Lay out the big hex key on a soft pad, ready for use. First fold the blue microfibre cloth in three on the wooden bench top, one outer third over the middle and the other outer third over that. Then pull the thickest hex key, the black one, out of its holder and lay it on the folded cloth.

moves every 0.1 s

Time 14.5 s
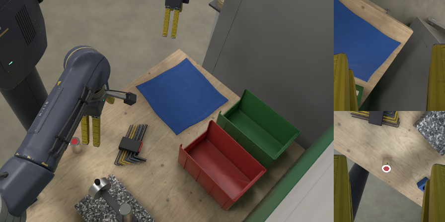C559 R462699361500600500481500402110e426650283 L516704468500600500519500598110e483606538

hold
hold
L501500502500499500500
L501499504500497500500
L502498506500495499500
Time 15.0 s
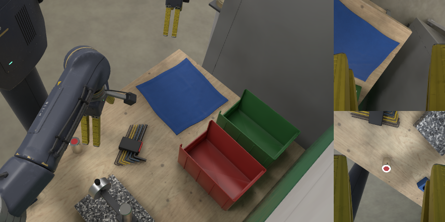C559 R462699361500600500481500402110e426650283 L516704469500600500516500599110e483606538

L502498509500493499500
L503497512500492499500
L504497514500490499500
L504497516500488499500
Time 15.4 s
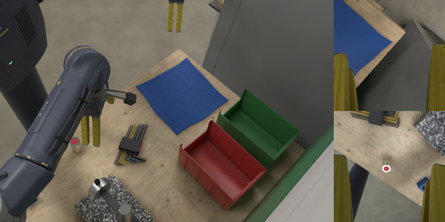C559 R462699361500600500481500402110e426650283 L517703474502600500505500600110e480607542

L503497518500486499500e488499512
L503496521499484499500e486500514
L503496522499483499500
L503498524499482499500
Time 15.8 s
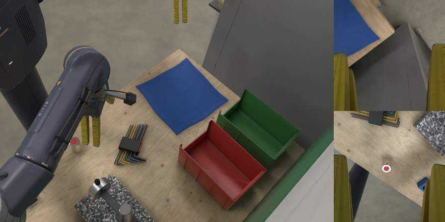C559 R462699361500600500481500402110e426650283 L519701483503600499478502598110e474607549

L502499525499480499500
L501499526498478499500
L500500526498477499500e482506519
L499502527498477500500
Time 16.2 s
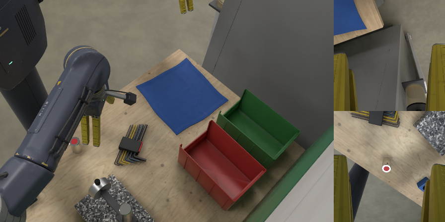C559 R462699361500600500481500402110e426650283 L520701495505600497447506585110e467611559

L499503526497476501500
L498505526497474501500
L497507525497473501500
L495509523496473502500
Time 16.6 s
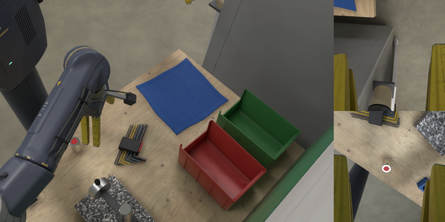C559 R462699361500600500481500402110e426651283 L519703506505600493419509557110e459618568

L495512521495473503500
L495514518495473504500e487523517
L494516515495473504500e488526516
L494518512495473505500e490528515
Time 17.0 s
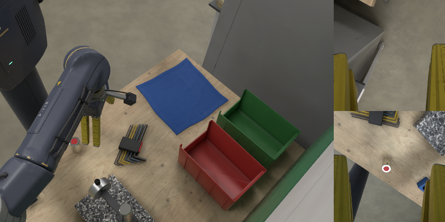C559 R462699361500600500481500402110e426651283 L517710514504599486402506519110e453628576

L495519508495473506500e493530513
L496520505495474506500e495531511
L496520502496474507500e497532510
L497520498496473508500e500533507
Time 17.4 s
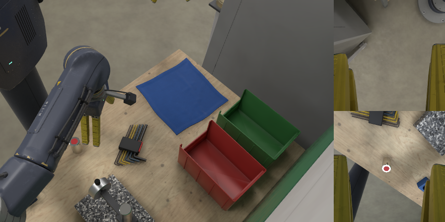C559 R462699361500600500481500402110e426650283 L515718515500598480402496478110e450642581

L498521495496473508500e502533505
L499521492497474508500e504533503
L500519489498475508500e508532500
L502518486498476509500e510530498
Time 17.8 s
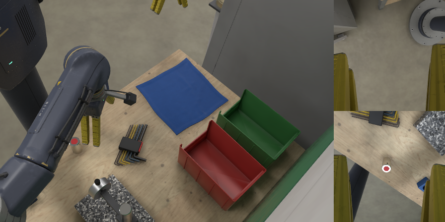C559 R462699361500600500481500402110e426650283 L515727511497597475420482443110e452656583

L503517483498476509500e513528496
L503517481500477509500
L504515479501478509500
L505513478501478508500e518521490
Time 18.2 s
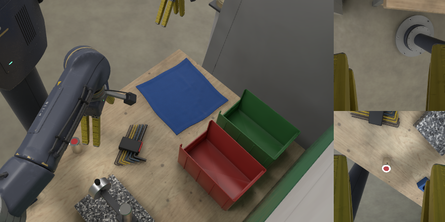C559 R462699361500600500481500402110e426650283 L516733504493596473443474422110e459669580

L506510477501479508500e519516489
L507509475502479508500e522515486
L507508475503480507500e523514485
L507505476504481506500e523510485
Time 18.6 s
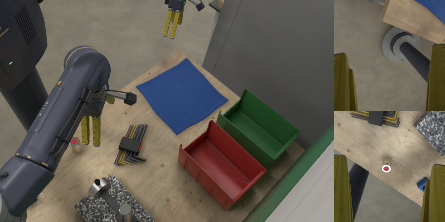C559 R462699361500600500481500402110e426650283 L519738492490596474477472407110e468675574

L507504476504482506500e523508483
L508502476505483505500e523505483
L507500478505484504500e523502483
L507499479505485503500e521500483
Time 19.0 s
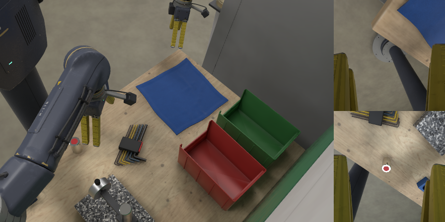C559 R462699361500600500481500402110e426650283 L522738482489597478503479402110e477678566

L508498480506485503500e521498482
L508497482506485502500e520496482
L508496483506486501500e518494484
L507495484506487500500e517493484
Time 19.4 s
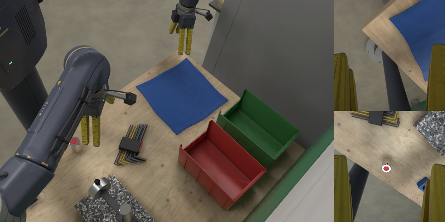C559 R462699361500600500481500402110e426650283 L525737474491598485525488404110e486676559

L507494485505487500500e516492484
L507494488505488499500e514491486
L507494490505489499500e513491486
L506494490505490499500e512491487
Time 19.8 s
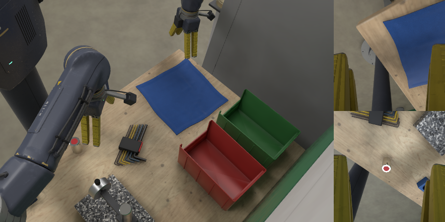C559 R462699361500600500481500402110e426650283 L528734469494599491542495410110e492672552

L506494491505490498500e511490487
L506494492504491498500e510490489
L505494494503492498500e508491491
L505494495503493499500e507493492
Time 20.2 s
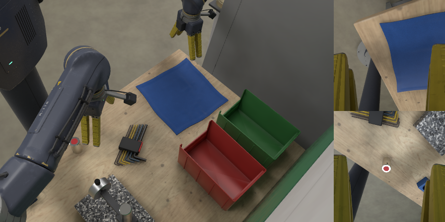C559 R462699361500600500481500402110e426650283 L530732466497600496553498415110e496668547

L504495496503495499500e506494492
L503496497502496498500e505494494
L502497498502496498500e503495496
L502498498501497499500e503497496
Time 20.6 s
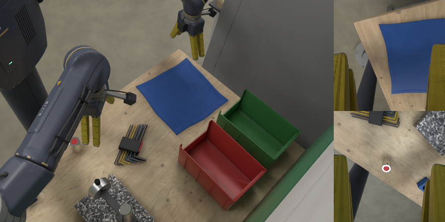C559 R462699361500600500481500402110e426650283 L531730465500600499559500419110e498666545

hold
hold
hold
hold
R506505517500514500460 L500502500500500500460
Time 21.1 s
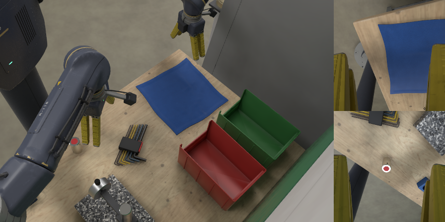C559 R462699361500600500481500402110e426650283 L532730464500600500560500420110e499666544

R513509534500528500460 L500505500500500500460
R518512543500534500460 L502507501500500500460
R519512544500534500500e539521538 L501506500500500500460
R518514545500534499460e537524541 L500505500500500500460
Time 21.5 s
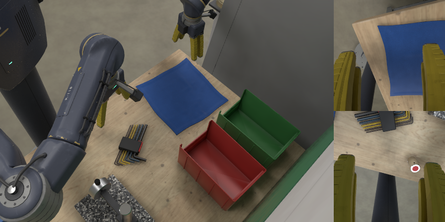C559 R469703377499600500439499421089e443657297 L532732464500600500560500420086e499667544

R518516546500533499460e533525542 L500506500500500500460
R518517546501533499460 L500506500500500500463
R518516546501534499500 L500507500
R518516546500534499500 L500507501
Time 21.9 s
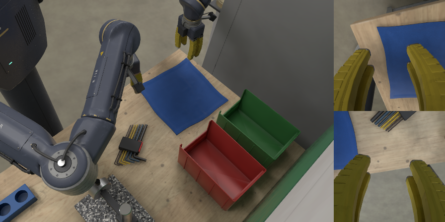C559 R478710397500600500408500461052e457667315 L532735464500600500560500420047e499668543

R516517545500534500500e521526546 L499506501
R516519546501534499500e517529546 L499506500
R518522546500533499500e514523545 L499506499
R518525543500533499500e511517542 L499505500
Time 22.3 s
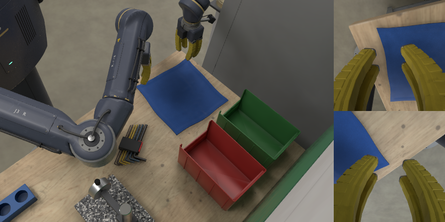C559 R485719417499600499401499511036e465678336 L532738464500600500560500420037e499669543

R518528538500534499500e508514536 L500505500
R517532535500534499500e505515533 L500505500
R515535533501533499500e503515530 L500505501
R510536523501533498500e500517520 L500504501
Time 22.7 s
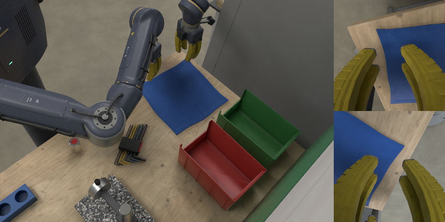C559 R493732433498600499419499558036e468684352 L532740465500600500560500420037e499670543

R506533510500532498500e498516509 L500504500
R503521502500520499500e498509502
hold
hold
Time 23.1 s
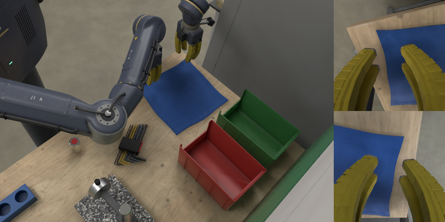C559 R495741436499600499440500580036e468688354 L532741465500600500560500420037e499671543

hold
R501519501 L500520500
R500537503 L499538500
R499538503 L499538500
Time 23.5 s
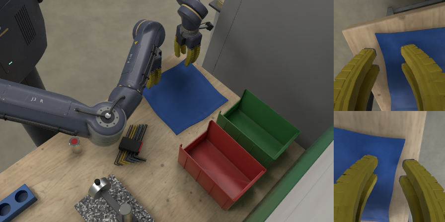C559 R495747436499600499440500580036e467693355 L532747465500600500560500420037e499675543

R499527501 L499525500
R500514500e499503499 L500513499
R501505499500500499487e501495498 L501505499500500499487
R501504499e500498498 L501503499500500500500
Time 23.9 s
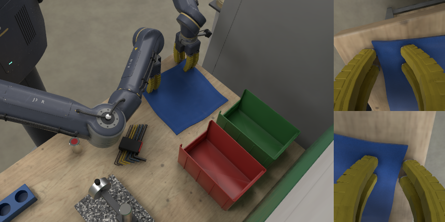C559 R495756437500600499440501580036e467695356 L532756464500600500560500420036e499678542

R501504499501500501490e499501498 L502503498500500500490
R502504498501500501490 L502503498
R503504497501500501490 L502503498501500501490
R503504498501500501490 L502503499501500501490
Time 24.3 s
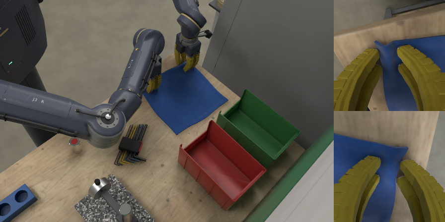C559 R495756436500600499440501580027e467694355 L532756463500600500560500420027e500678541

R502504498500500500490 L502503499500500500490
R501504498500500500490 L502503499500500500490
R501504499501500500490 L501503500501500501490
R501504499501500501490 L500502501501500501491
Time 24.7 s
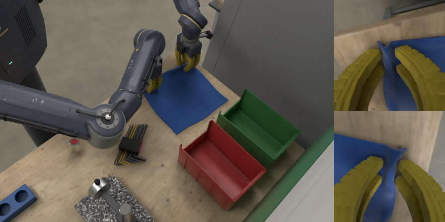C559 R496756435501600500440501580018e466694354 L533756463500600500560500420017e500678540

R500503500500500501491 L500502501500500500491
R499503501500500501492 L499502501500500500495
R499503501501500500494 L499502501501500500495
hold
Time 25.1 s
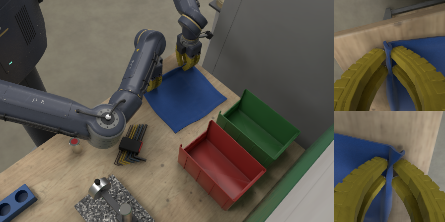C559 R496756435500600499440501580007e466694355 L533756463500600500560499420004e500679540

hold
R499502500500500501500 L500501501500500501500
hold
R499502500500500501490 L500501500500500500490
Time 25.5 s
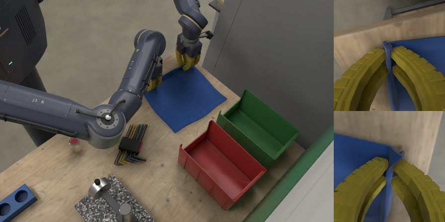C559 R496756435500600500440500580004e466694355 L533756463500600500560500420004e500678540

hold
hold
hold
hold
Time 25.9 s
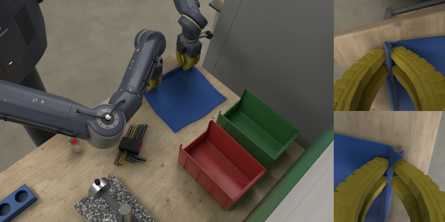C559 R496756435500600500440500580003e467694355 L533756463500600500560500420003e500679540

hold
hold
hold
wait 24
Re503490499
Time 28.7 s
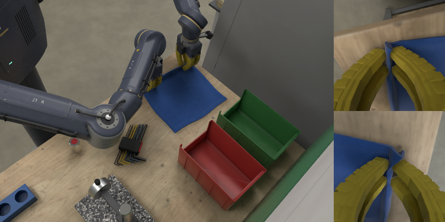C559 R496756435500600500440500580003e466694355 L533756463500600500560500420003e500679540

Re506477499
Re507471500
Re506470501
Re505470503
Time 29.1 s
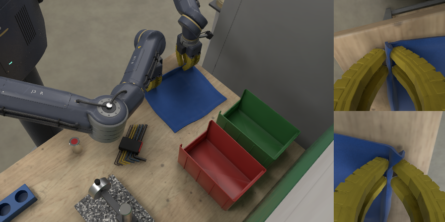C559 R496756435500600499440501580003e469683355 L533756463500600500560500420003e500679540

Re505469505
Re503472505
hold
hold
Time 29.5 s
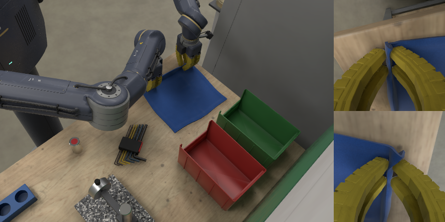C559 R496756435500600500440500580003e471672357 L533756463500600500560500420003e500679540

hold
R501496498 L501495499
R503490496 L502488496
R506483492 L506482492
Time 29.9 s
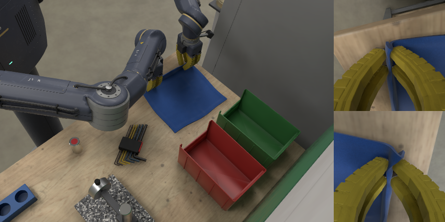C559 R497755435500600500440500580003e471670356 L533754462500600500560500420003e500678540

R509478488 L509478488
R513479483 L513480483
R516482479 L517483478
R519490476 L519491476
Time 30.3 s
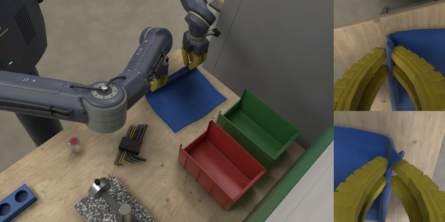C559 R501746428499600500440500580003e470664351 L539746455500600500560500420003e505674533

R521498474 L520499476
R519508475 L519509477e513502473
R517515477500500499500 L517516479
R513519484 L513519486
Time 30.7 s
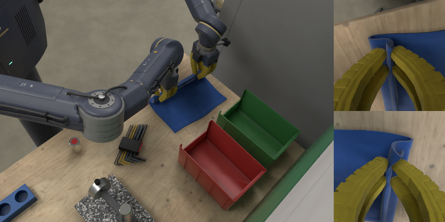C559 R510748417499600500440500580003e469665345 L547748444500600500560500420003e510675521

R509518490500500499534 L509520493500500500535
R505512496 L505512497
hold
L500500500
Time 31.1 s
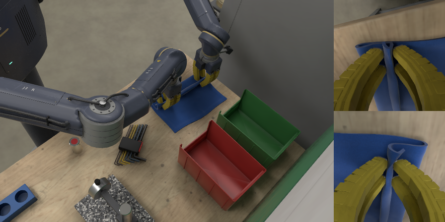C559 R512754414500600500440500580012e468669344 L549754442499600500560501420018e511678518

hold
hold
hold
hold
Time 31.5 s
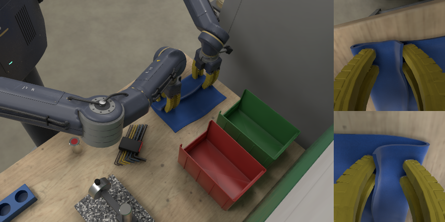C559 R512753414500600500440500580037e468668344 L549754442500600500560500420037e511678518

hold
hold
R501493498 L501493498
R503486496 L503485495
R505479493 L505478492
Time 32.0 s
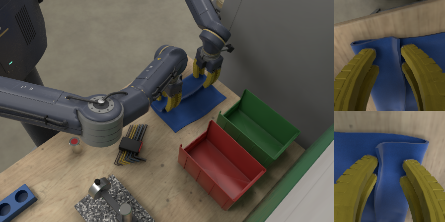C559 R513750413500600500440500580037e468666343 L550751441500600500560500420037e511677517

R506477489 L508477489
R513479482 L514480481
R520485476 L519486474
R525492471 L522492470
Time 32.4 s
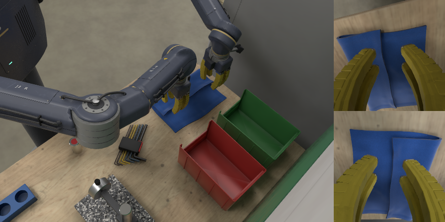C559 R519741404500600500440500580037e467660340 L556742432499600500560500420037e514672508

R525497470 L522497471
R521499473 L520499475
R516500479 L515500481
R509500488 L508500491
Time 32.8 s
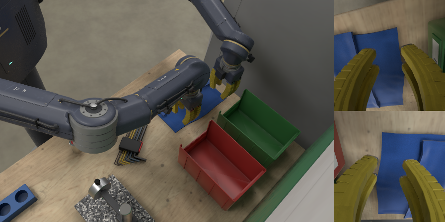C559 R527741394500600500440500580037e466660337 L563741422499600500560501420037e517672494

hold
L500500500
hold
hold
